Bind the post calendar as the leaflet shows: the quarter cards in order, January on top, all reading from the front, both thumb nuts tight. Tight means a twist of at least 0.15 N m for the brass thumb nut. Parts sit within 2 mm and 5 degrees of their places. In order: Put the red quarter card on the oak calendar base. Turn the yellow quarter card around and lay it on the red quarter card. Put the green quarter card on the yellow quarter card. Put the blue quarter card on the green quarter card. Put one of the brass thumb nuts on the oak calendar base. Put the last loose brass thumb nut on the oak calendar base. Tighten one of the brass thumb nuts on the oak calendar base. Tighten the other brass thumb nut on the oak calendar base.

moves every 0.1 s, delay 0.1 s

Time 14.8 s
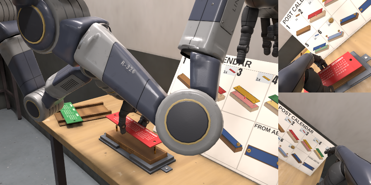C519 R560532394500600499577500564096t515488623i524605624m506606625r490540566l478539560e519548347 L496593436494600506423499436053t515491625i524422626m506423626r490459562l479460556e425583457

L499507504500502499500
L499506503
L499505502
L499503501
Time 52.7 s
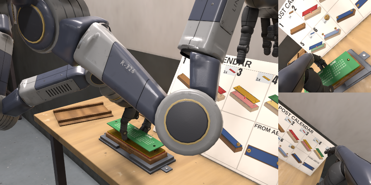C519 R560532394500600500577500564096t515488623i524605624m506606625r490540566l478539560e519548347 L497598436492600506422498437053t515490625i524422626m506422625r490460562l479461556e406575421

L499500501
L497500501500500500500
hold
hold
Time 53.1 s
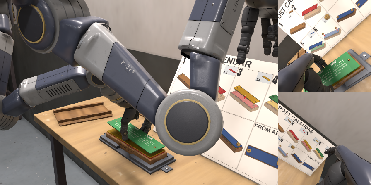C519 R560532394500600500577500564096t515488623i524605624m506606625r490540566l478539560e519548347 L497598437492600506422498437053t515490625i524422626m506422625r490460562l479461556e406575421

hold
L499502500497500499500
L499504501495501497500
L498503501496501497500
L498501501498500498500
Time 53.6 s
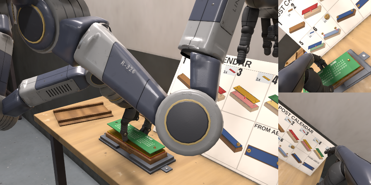C519 R560532394500600500577501564096t515488623i524605624m506606625r490540566l478539560e519548347 L497600437494600502422497438053t515490625i524422626m506422625r490460562l479461556e405576422

L499501501499500499500
L499500501499501500500
L499500501499501500500
hold
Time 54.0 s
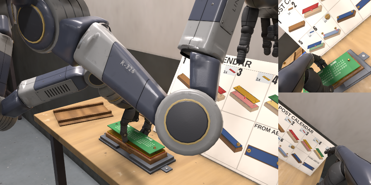C519 R560532394500600500577500564096t515488623i524605624m506606625r490540566l478539560e519548347 L497600437495600500421496439053t515490625i524422626m506422625r490460562l479461556e404576422

L498500500500499499500
L497500500
L497500499499499499500e500502503
L497500499499498499500
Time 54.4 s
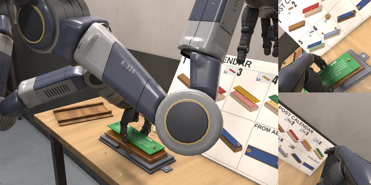C519 R560532394500600500577501564096t515488623i524605624m506606625r490540566l478539560e519548347 L497600437496600499422497438053t515490625i524422626m506422625r490460562l479461556e404577423

L498500500
hold
L499501500499501500500
L499502500
